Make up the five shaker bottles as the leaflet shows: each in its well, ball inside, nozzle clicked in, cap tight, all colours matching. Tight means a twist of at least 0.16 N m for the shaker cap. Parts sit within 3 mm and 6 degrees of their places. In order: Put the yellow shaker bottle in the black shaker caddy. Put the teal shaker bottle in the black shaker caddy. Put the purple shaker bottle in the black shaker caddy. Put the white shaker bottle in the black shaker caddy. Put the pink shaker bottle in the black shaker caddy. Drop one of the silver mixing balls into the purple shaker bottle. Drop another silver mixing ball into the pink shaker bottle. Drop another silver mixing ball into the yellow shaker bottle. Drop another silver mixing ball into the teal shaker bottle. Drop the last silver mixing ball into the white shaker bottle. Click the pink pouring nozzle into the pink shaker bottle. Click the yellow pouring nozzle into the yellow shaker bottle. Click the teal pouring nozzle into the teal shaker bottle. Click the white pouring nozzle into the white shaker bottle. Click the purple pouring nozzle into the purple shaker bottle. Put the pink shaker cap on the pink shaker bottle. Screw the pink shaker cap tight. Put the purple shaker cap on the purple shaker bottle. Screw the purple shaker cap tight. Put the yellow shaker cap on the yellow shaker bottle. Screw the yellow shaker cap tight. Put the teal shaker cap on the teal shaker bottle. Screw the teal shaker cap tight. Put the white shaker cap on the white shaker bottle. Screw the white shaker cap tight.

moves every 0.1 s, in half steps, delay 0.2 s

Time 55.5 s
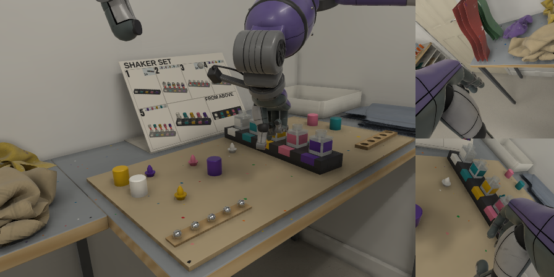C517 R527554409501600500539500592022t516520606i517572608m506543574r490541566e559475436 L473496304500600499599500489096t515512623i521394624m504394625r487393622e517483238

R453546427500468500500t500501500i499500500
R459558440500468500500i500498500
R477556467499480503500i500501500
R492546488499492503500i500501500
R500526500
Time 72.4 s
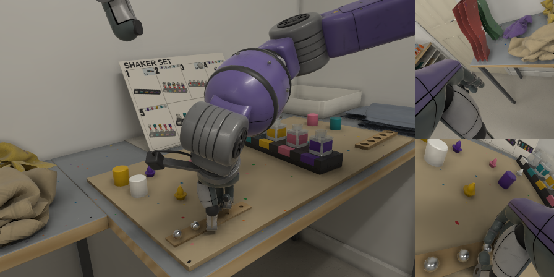C517 R498576377499600500507500600005t517531606i518559607m506543574r490540566e542504405 L473496304500600500599500489096t515512623i521394624m504394625r487393622e517483238

R515470530m500500497r500500497
R529464559i500498500r500501498e519462564
R543470581e528452580
R546476593499502498500e537452584
R545480591e541448578
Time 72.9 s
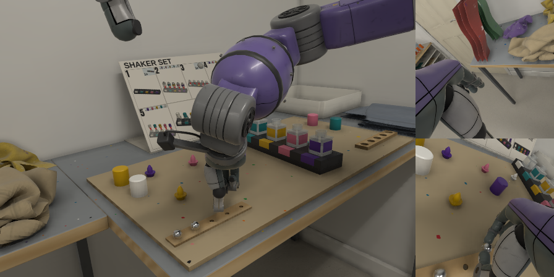C517 R504570388499600500507500600004t517532606i518559608m507543570r490541562e545497418 L473496304500600500599500489096t515512623i521394624m504394625r487393622e517483237

R545478590e545450572
R545476587502502499500
R545478587
R545478590500502500500
R546480593499502498500
